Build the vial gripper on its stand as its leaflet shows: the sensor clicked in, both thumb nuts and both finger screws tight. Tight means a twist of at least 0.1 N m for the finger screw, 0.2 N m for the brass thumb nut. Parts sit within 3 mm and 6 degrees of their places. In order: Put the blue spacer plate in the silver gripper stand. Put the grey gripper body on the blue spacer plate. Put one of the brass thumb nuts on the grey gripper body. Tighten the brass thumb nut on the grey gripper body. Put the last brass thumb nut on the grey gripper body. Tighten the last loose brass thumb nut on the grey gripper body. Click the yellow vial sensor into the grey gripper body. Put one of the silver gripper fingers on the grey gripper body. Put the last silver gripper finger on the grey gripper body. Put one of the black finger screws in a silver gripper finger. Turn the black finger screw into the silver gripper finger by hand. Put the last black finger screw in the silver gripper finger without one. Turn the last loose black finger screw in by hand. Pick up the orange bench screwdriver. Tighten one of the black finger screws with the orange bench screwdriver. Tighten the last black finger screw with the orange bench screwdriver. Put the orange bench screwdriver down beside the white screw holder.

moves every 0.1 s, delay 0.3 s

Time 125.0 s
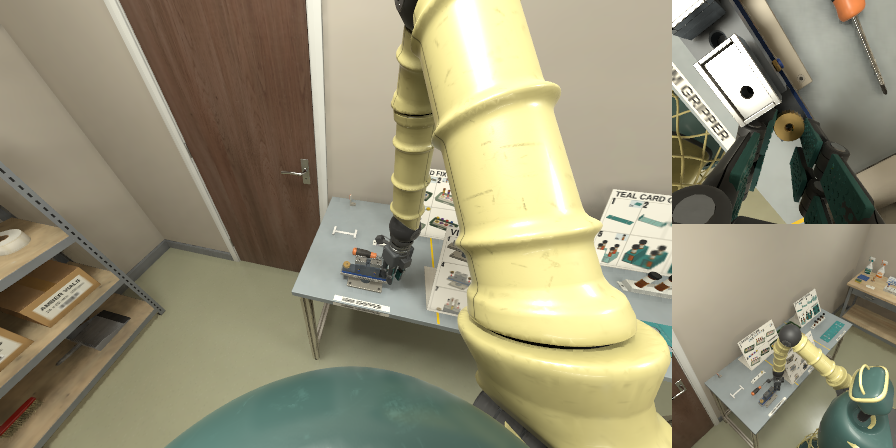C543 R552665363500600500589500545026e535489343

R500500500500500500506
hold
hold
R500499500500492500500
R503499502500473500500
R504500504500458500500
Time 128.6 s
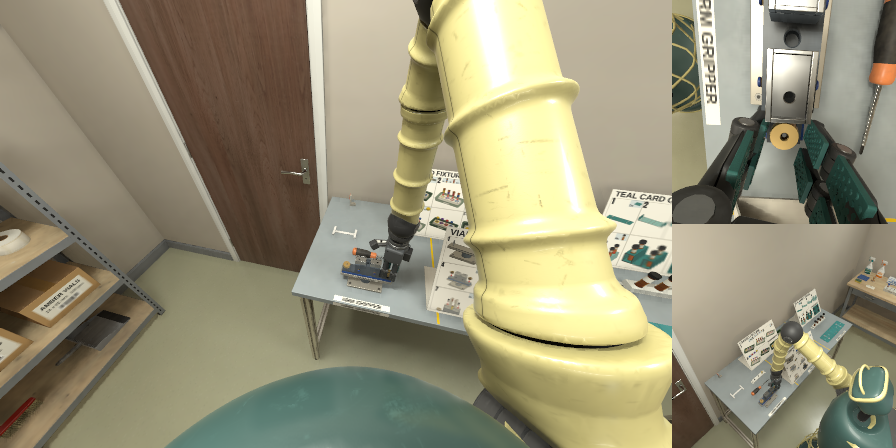C543 R552663365500600500545500589034e540488343

R499458500499511500500e461476464
R501452504499514500500e456478459
R504453509500516500500e455485462
R510463524500518500500
R515478539499519500500
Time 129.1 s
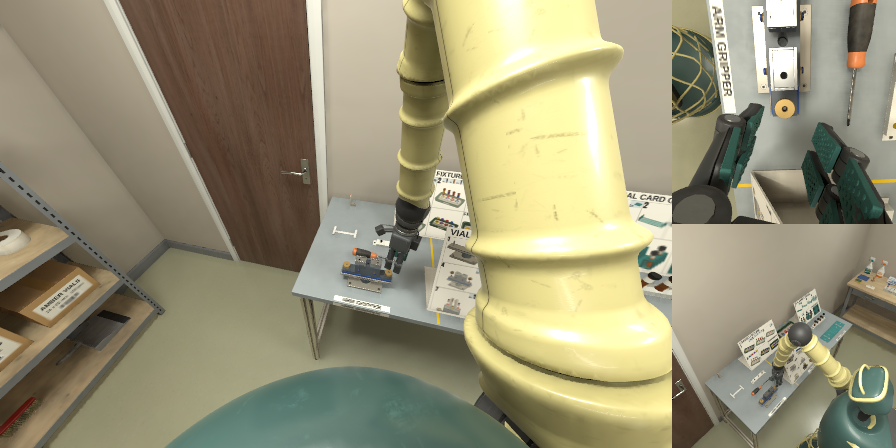C543 R553645365500600500556500583050e531477329

R519491548499518500500
R520498550500516499500e490524525
R520501549500515499500e493527529
R520502548500515500500e498528530
R519510546501516500500e503530532
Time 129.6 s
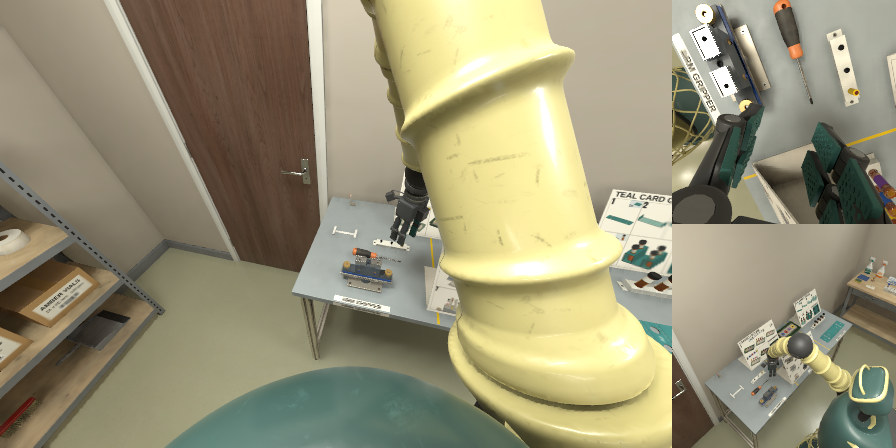C543 R560631382499600500579501561050e515477323

R518521544501517500500e504534534
R515532537501517500500
R511541528501517499500
R508543520501515499500
R506541515501513500500e505534525
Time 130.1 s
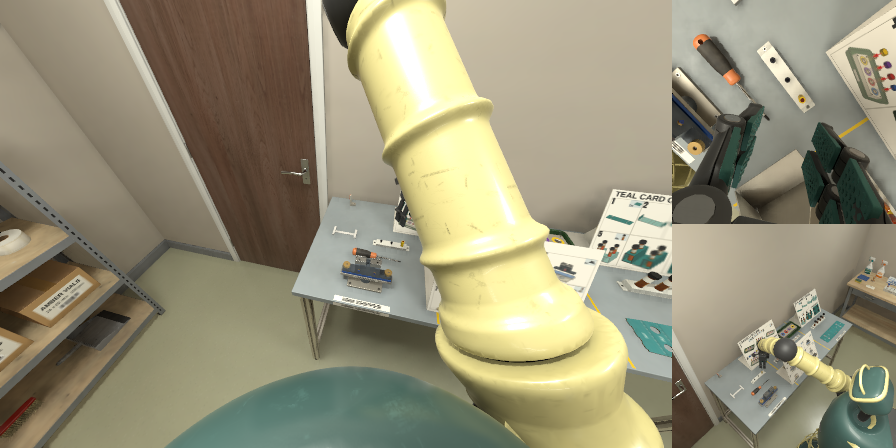C543 R570637407499600499594501534050e514493340

R504534511501511500500
R503528508501508500500
R502519506501505500500
R502512503501504500500
R500506501
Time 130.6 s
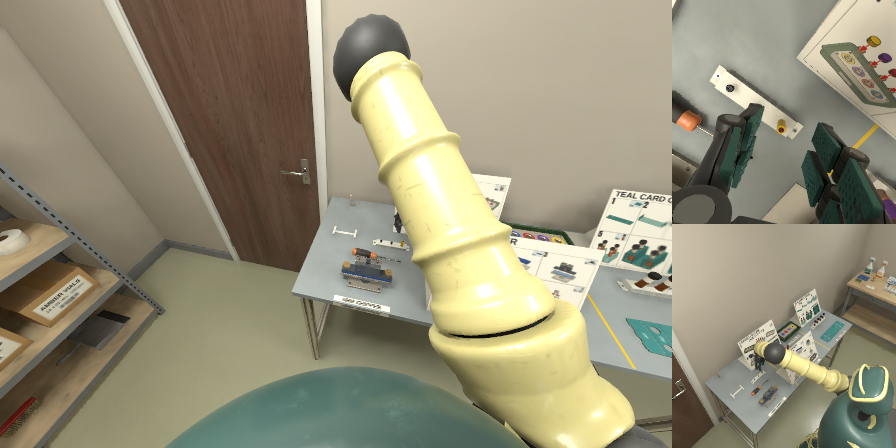C543 R574658416500600499599500510050e517512354

hold
hold
R500499500
R500500500500500500477
R500507498
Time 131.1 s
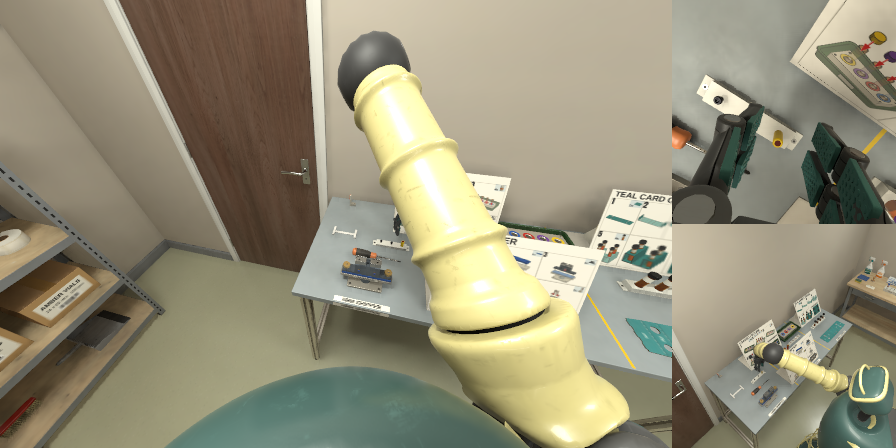C543 R574662418500600500600500506050e519517358

R500515495500500499500
R500520495e500512506
R500520496e501513507
R499516498
R500510500
R500505499
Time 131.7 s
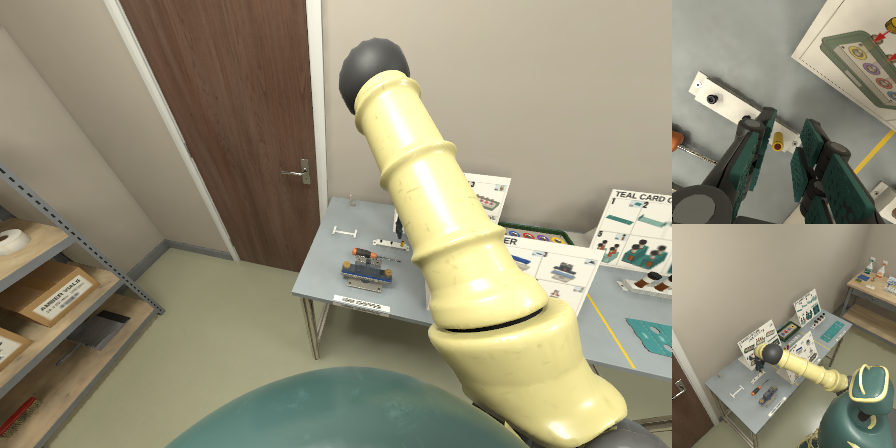C543 R574668417500600500600500506027e519520359

hold
hold
R499499500500499500496
hold
R500500500500500500500
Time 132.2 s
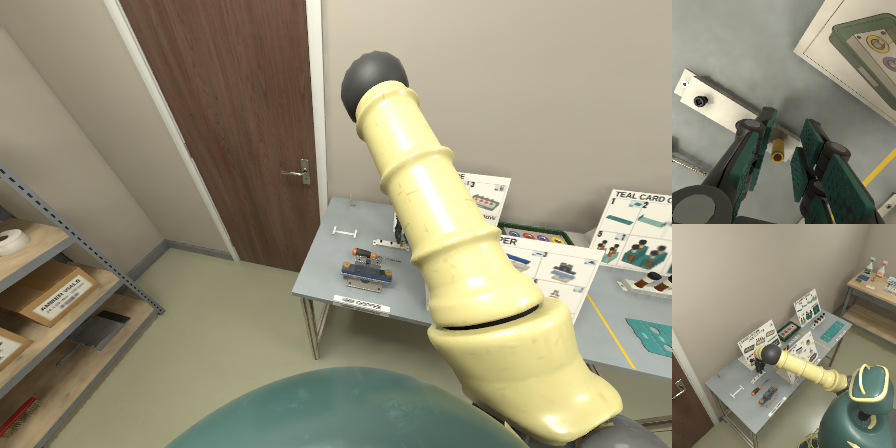C543 R574673416500600500600500506027e520523361

R500500500500501500477
hold
hold
hold
hold
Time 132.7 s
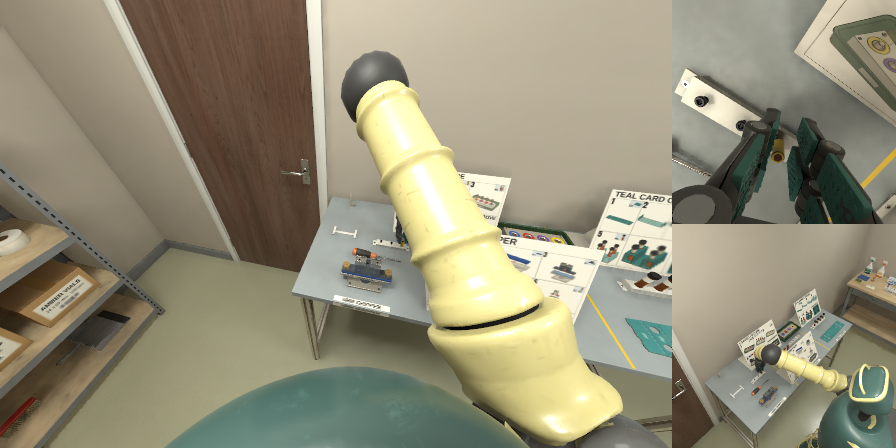C543 R574673416500600500600500506012e520523361

hold
R500489499
R498478498
R490469491e486478484
R481468482e478475478
R472471474e474473474
R467475469
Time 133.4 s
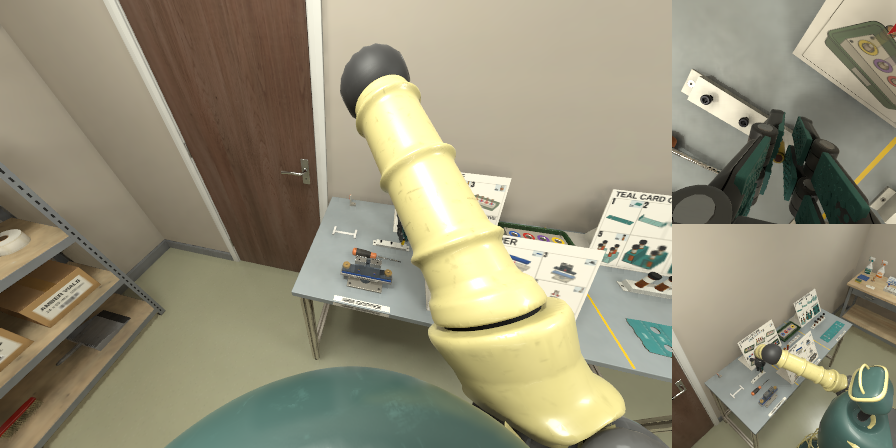C543 R574669416500600500600500506011e519520359

R466477467e487464470
R465478466e501458469
R465478467e505459469
R465478467e501464468
R464477467e499466466
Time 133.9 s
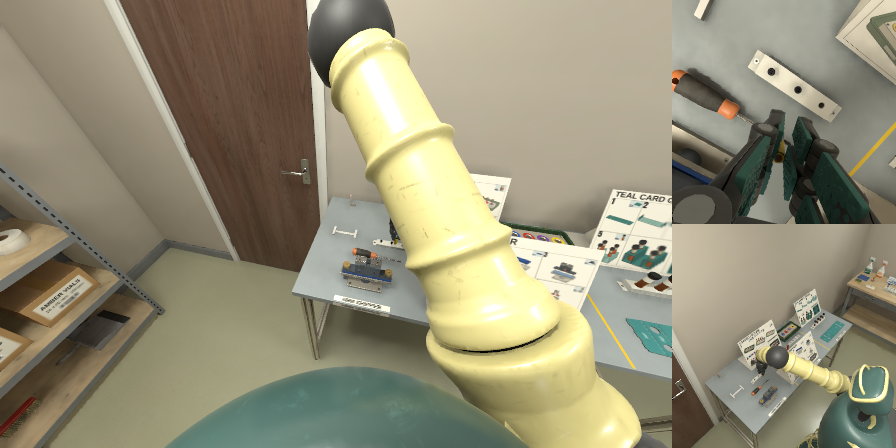C543 R560654402501600501600499506011e509503345

R464478467e499469466
R467480469e503472469
R472484473e506476474
R480495481
R487506489
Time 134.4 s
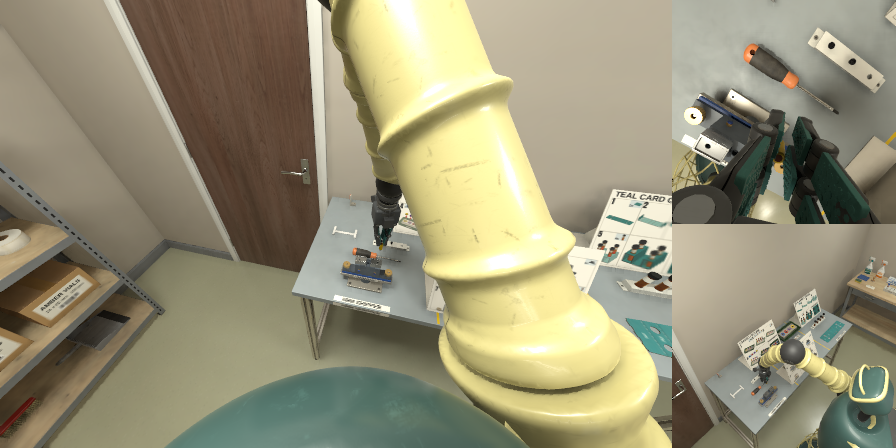C543 R541642385501600501600499506011e509483327

R493511495
R498510499
R500505500
R500501500
hold
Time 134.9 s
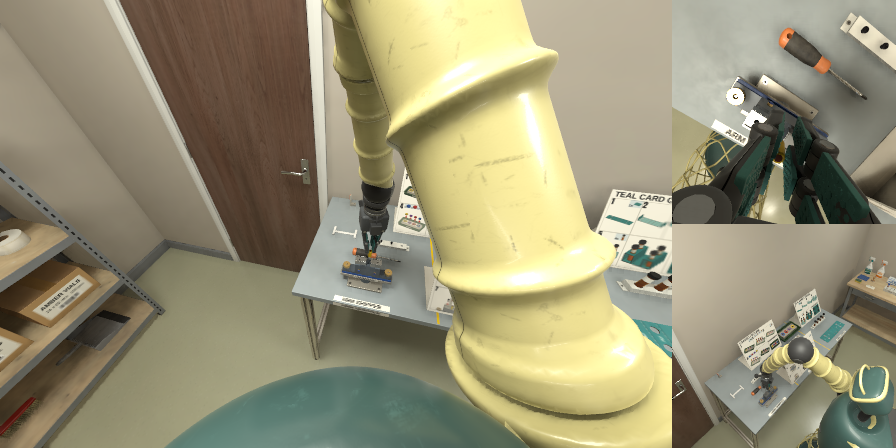C543 R532640376501600500600499506011e509478321

hold
hold
hold
R500501499
R499503499500500501500
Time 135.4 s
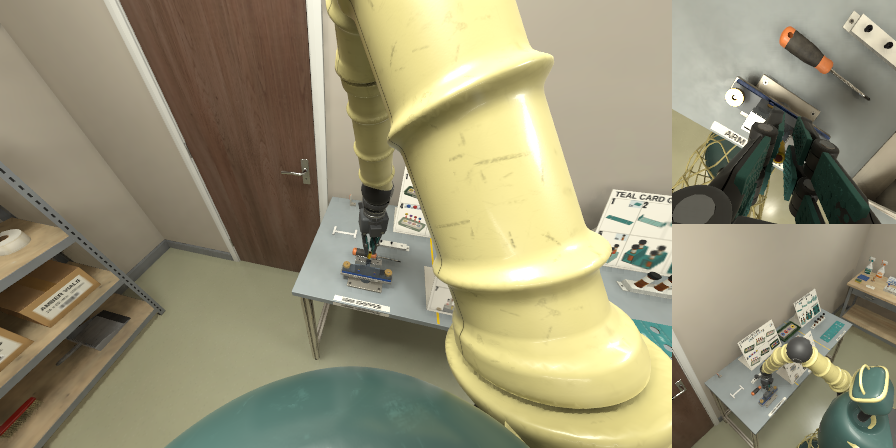C543 R531642375501600500600499506011e510479322

R499504500
R500505500
R500506500
R500506499
R500505500
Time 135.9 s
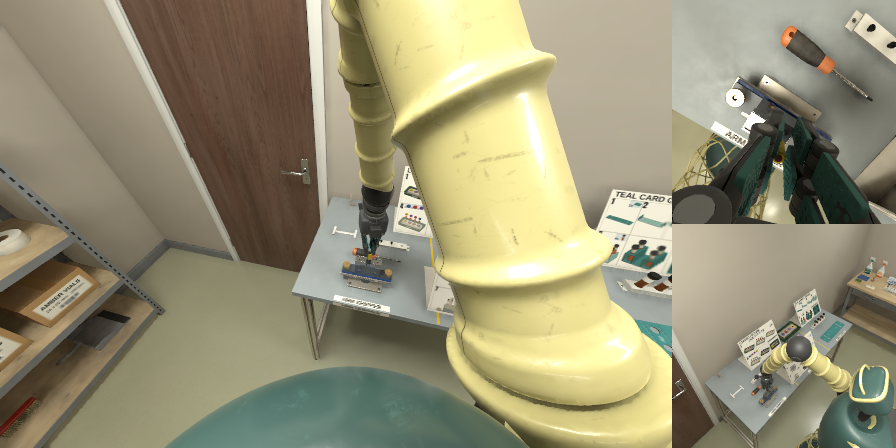C543 R531643375500600500600500506011e511479323

R500505500
R500505500
R500506500
R500506500
R500505499
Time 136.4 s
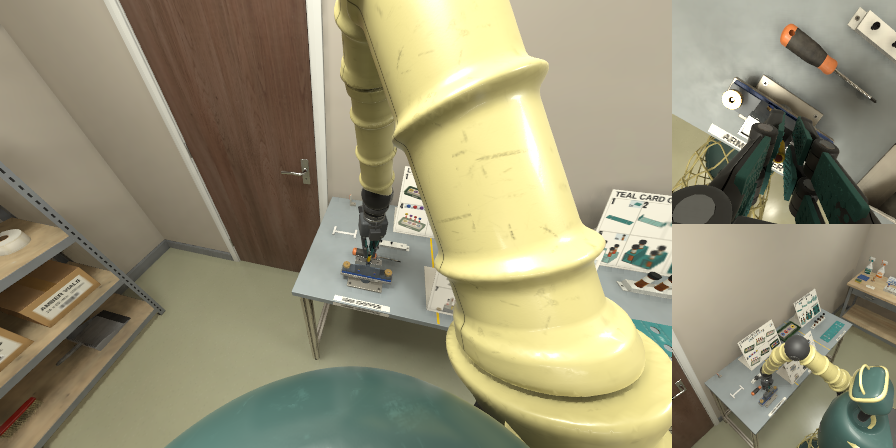C543 R531646375500600500600500506011e512480326

R499504499
R499504500
R500502500
R500502500
R500502500
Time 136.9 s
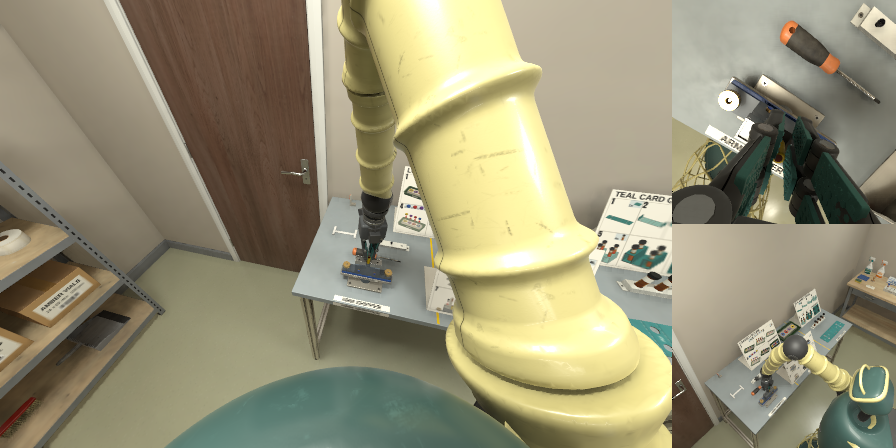C543 R531649375500600500600500506011e514482328

R500503500
R500504500
R500505500
R500506500
R500500501
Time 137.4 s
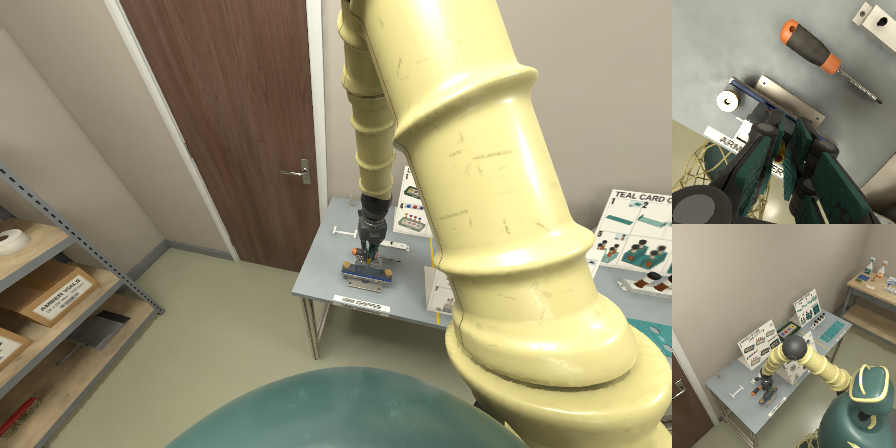C543 R531650375500600500600500506011e513483329

hold
hold
hold
hold
hold
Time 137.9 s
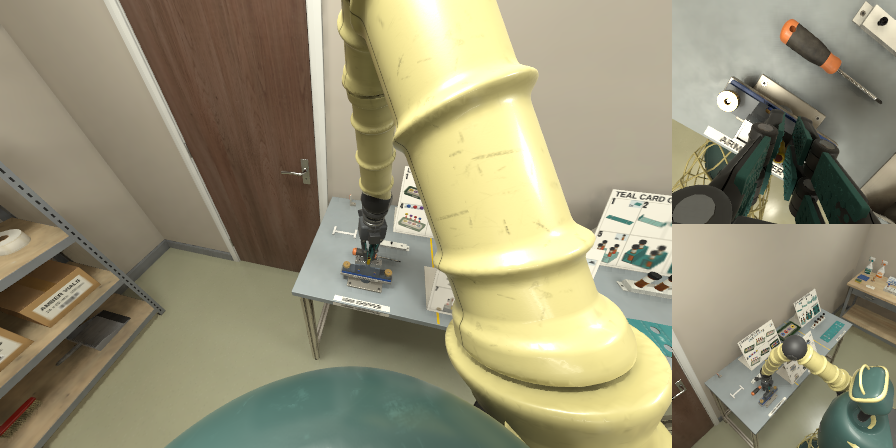C543 R531650375500600499600500506011e514483329

R500499500501499500500
R500498500
hold
hold
hold
R500500500
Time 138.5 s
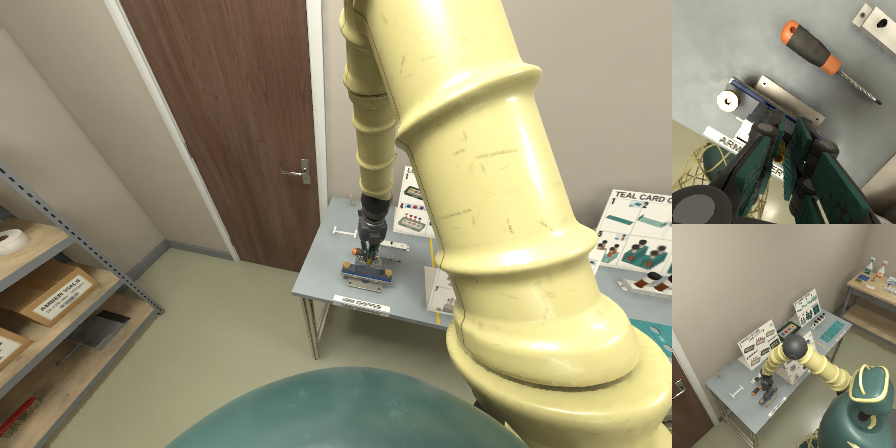C543 R531650375500600500600500506011e514482329

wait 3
R500500500500500500514
R500500500500500500509
hold
hold
R499495499
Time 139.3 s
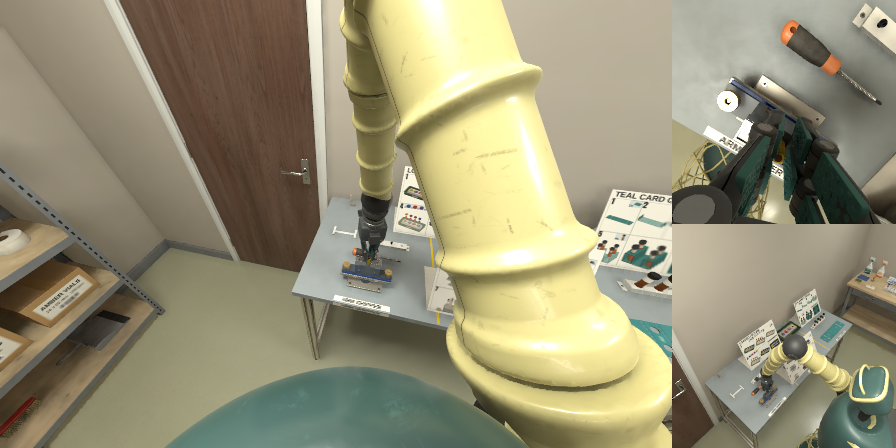C543 R531650375500600500600500506016e514482329

R499485500501498500500
R499478507501494499535
R497481522500489499500
R494490539499485500500
R493501549499483500500e500516519
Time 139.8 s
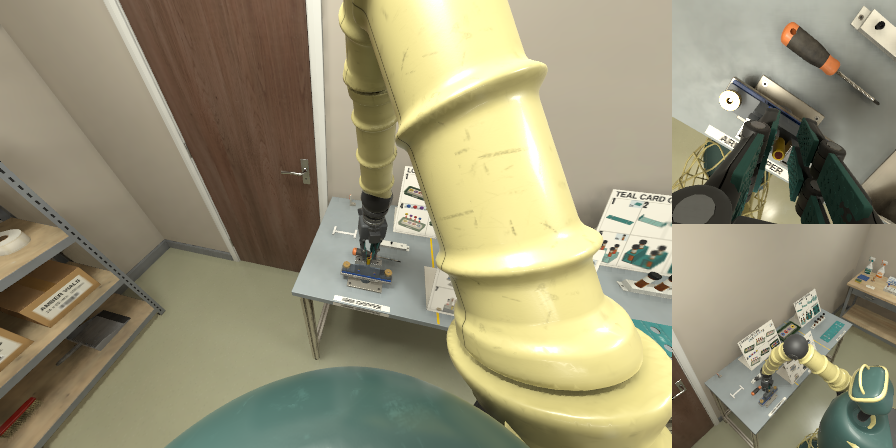C543 R531647375500600501600500507021e514480326

R494507553500483500500e500521524
R493508552501483499500
R492507552502484499500
R492507553503484499500
R493508553503484499500
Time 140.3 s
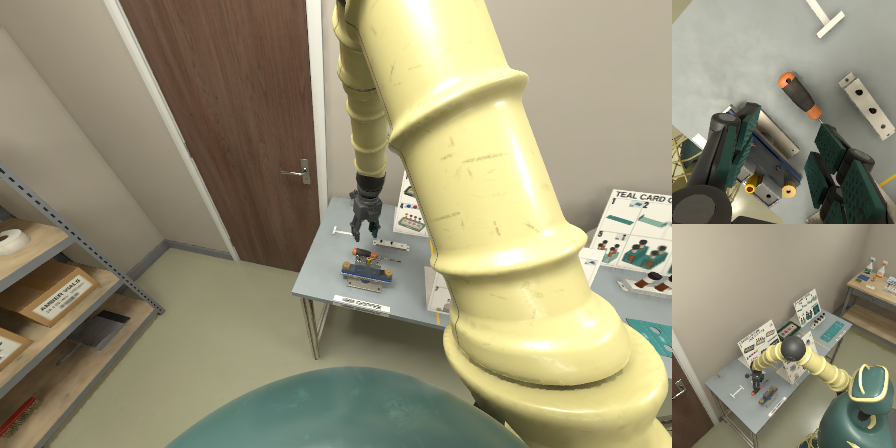C543 R529643393500600500595500531056e512485331

R493508553504484499500e505525523
R493508553504484499500e504527523
R492507553504484498500
R492508552503484498500
R492508553503484498500
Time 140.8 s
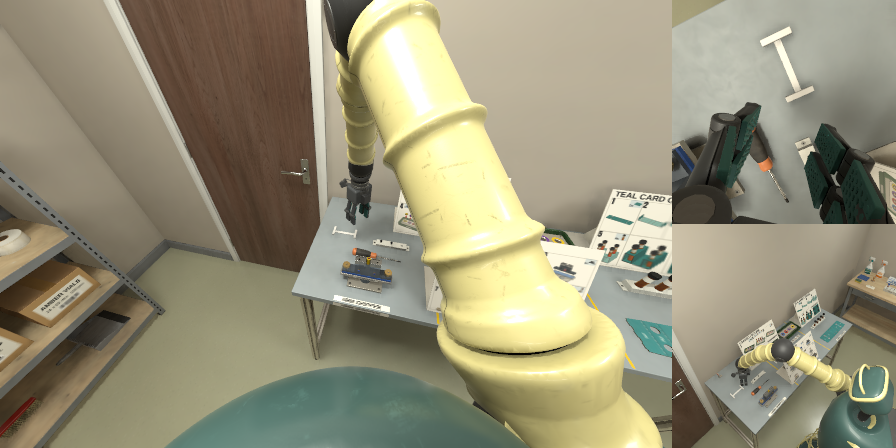C543 R524647424501600503579497561056e514498344

R493508553503484498500
R493508552504484498500
R492508551504485498500e506538520
R493507547503486498500e505538518
R494506541503487498500
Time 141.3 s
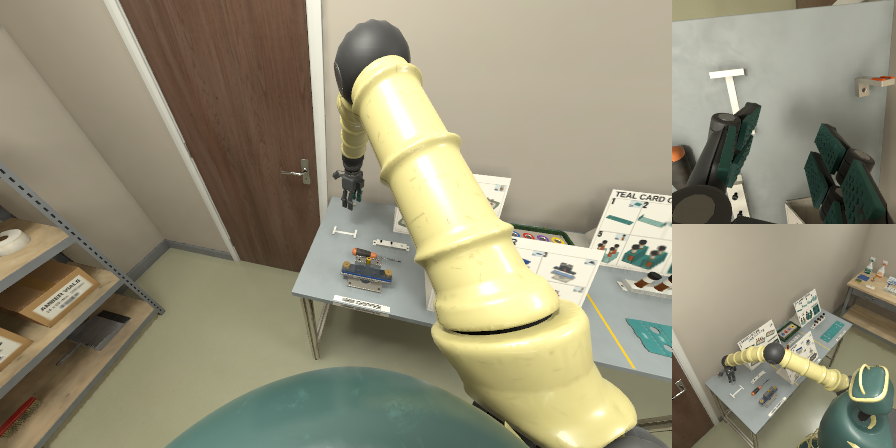C543 R520652453503600508558492581056e518516357

R495504533503490499500
R496503524502493499500
R498502516501495499500
R498502510501497500500
hold
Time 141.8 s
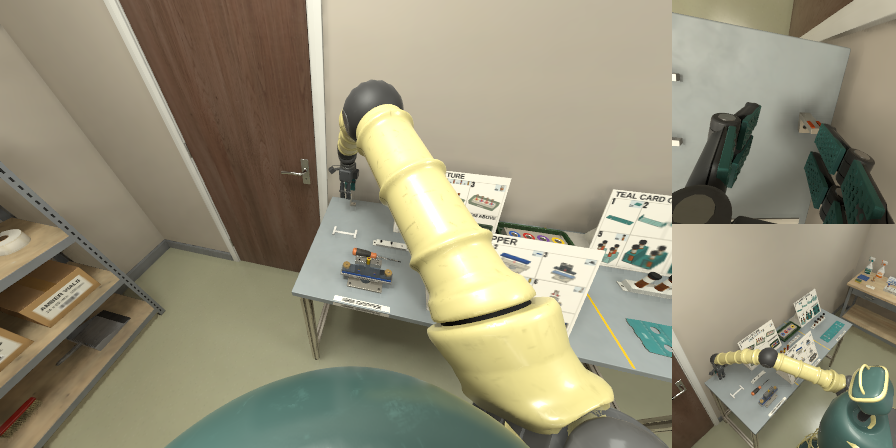C543 R517655476504599513535487593056e521535366

hold
hold
hold
hold
R502507505499495500494
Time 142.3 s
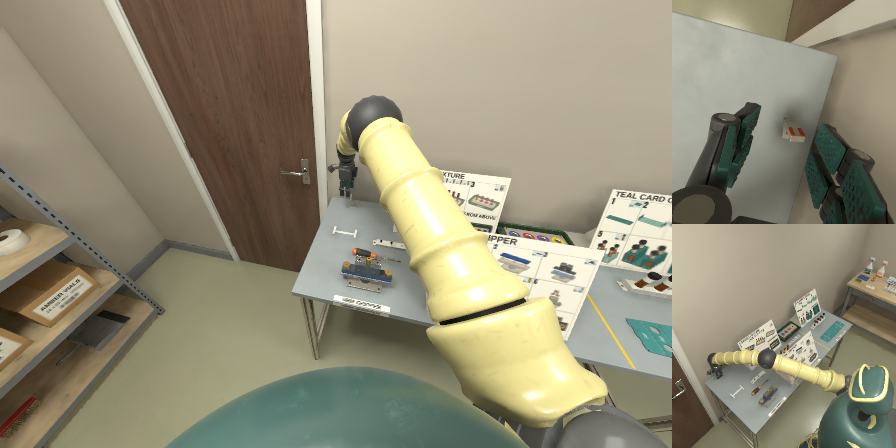C543 R516656481504599514531486594056e523541368

R503514509499490500500
R504520511498489500500
R504520511498490500485
R502520507500494500500
R500519504
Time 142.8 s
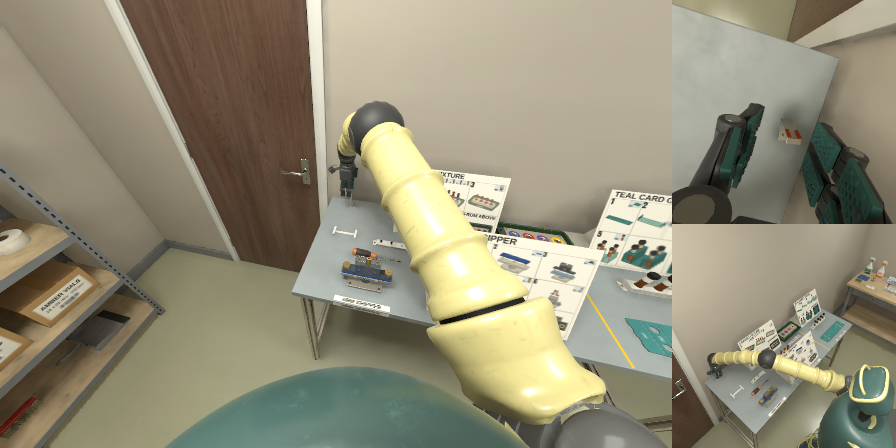C543 R517659484503599513524486596050e525545370

R500518502
R500517502
R500514501
R500510501
R500504500500499500500
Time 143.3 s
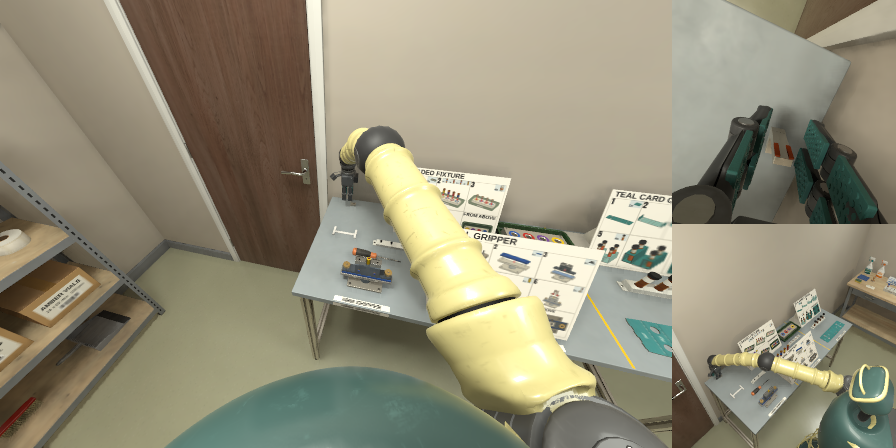C543 R518670487502599512515488598035e529558374

hold
R500499499500500500500
R500499500500500500493
hold
hold
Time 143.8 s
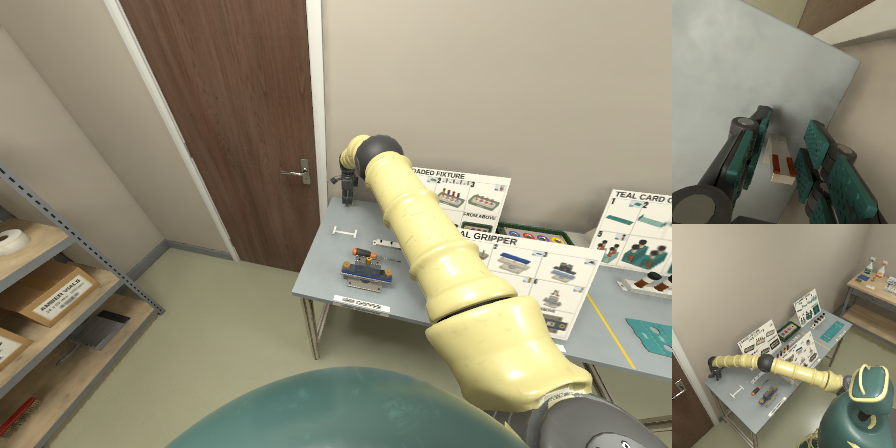C543 R518674488502599512514488598035e529562374

hold
hold
hold
R500500499500500500472
hold
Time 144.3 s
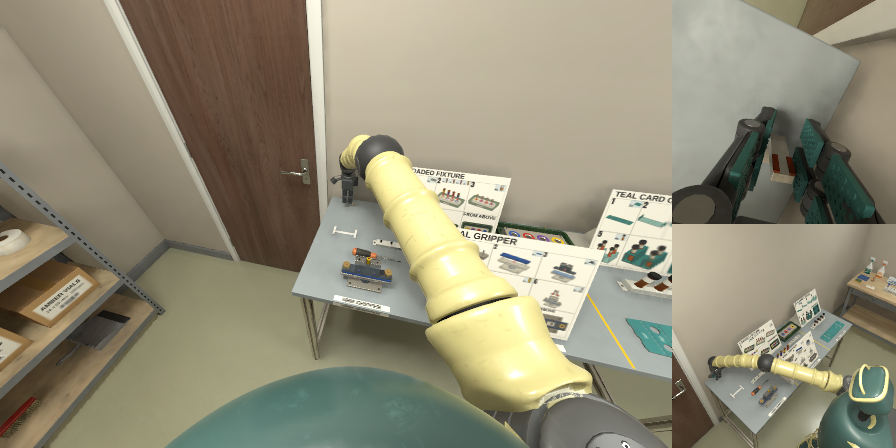C543 R518674488502599512514488598028e529562374

hold
hold
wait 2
R498490495
R497479488
R493470475497500501500
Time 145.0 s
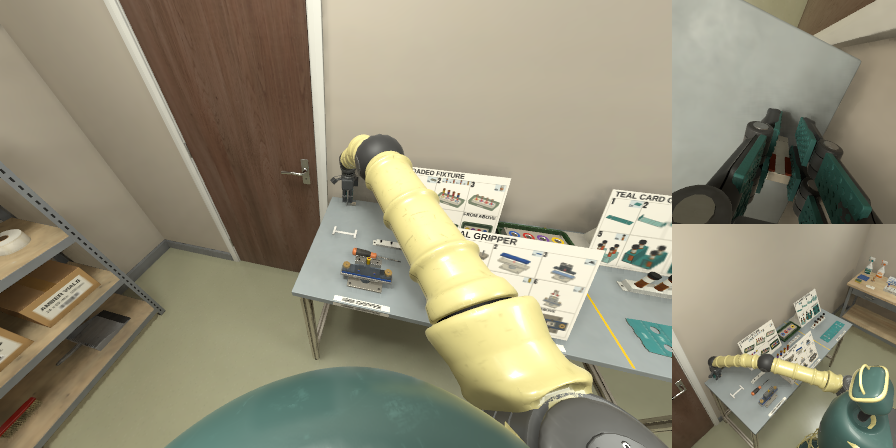C543 R518674487502599512514488598017e529562374

R491470462492500501500e492454488
R493471454491501501500e492450485
R496474450491501501500e494448482
R501477448494501500500
R505479447497502500500
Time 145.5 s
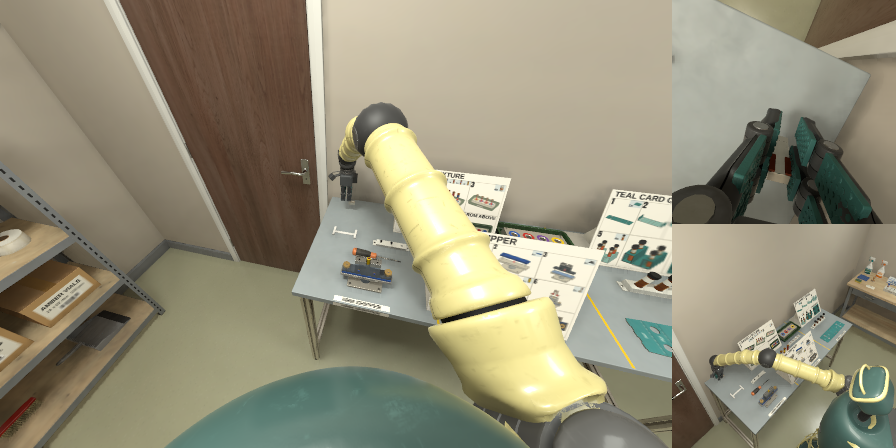C543 R515662475501600506514494599017e527544371

R507480446
R508481446499502500500
R509482447
R509482447498502500500e500459472
R509482447498502500500e499462471
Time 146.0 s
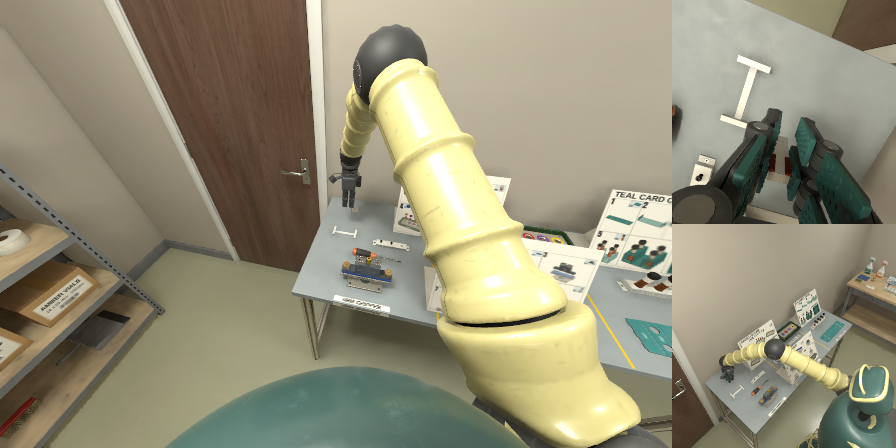C543 R517651447500600501517499599017e525515359

R509482447499502500500
R509481447499502500500
R510482447499502500500
R510484447499502500500
R509486446499502500500e502471469
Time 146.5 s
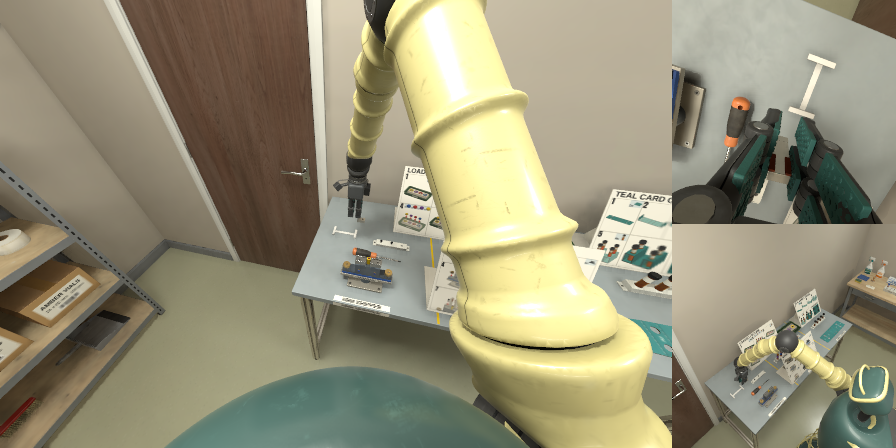C543 R522641418500600501520499598017e526492343

R509489446
R509493446
R509498448
R508503454
R506509466
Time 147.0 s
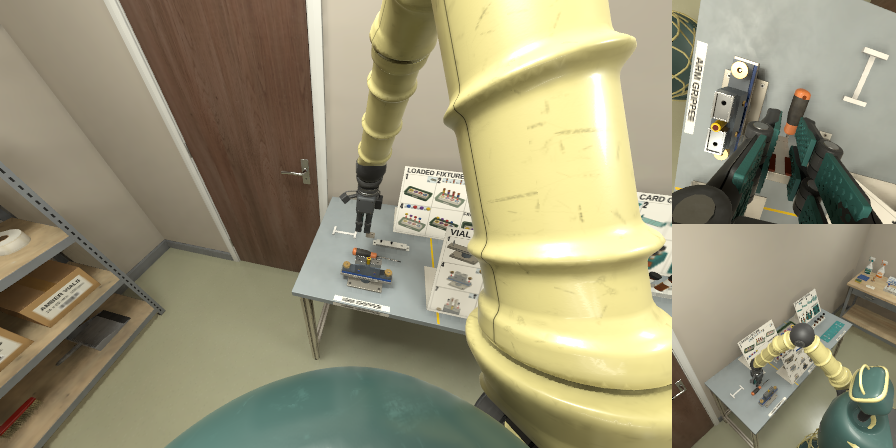C543 R528634390500600501523499597017e529475327

R503515479
R501516490
R500512497
R500506499
hold
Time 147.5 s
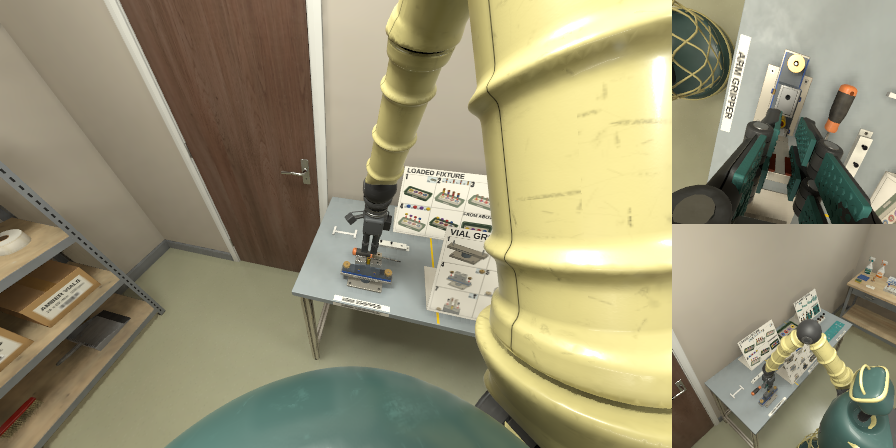C543 R531638371500600501523500597017e533470321

hold
hold
hold
R501500500500501503500
R502501500501501506500
